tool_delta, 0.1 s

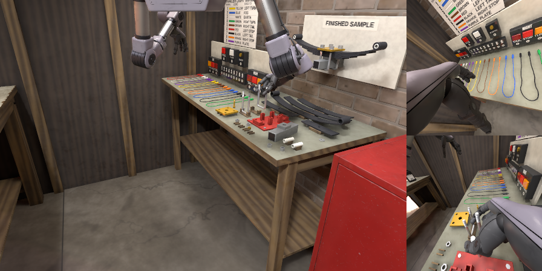R 280 358 1297, -64 71 -29, -34 7 94, 26, tips 14 17 123, 23 72 124, 5 44 66, -12 41 58, -27 37 54. L -132 211 1639, 0 100 0, -44 0 -90, 96, tips 15 12 123, 26 -105 124, 5 -106 125, -16 -106 122, -40 -102 103. Base. Camera 1353, 0 41 91, 100 1 0

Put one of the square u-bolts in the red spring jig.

R511439506500501500485t503518498i498482496m500500497r500500499l500501498 L500500500500500500500 B500500500
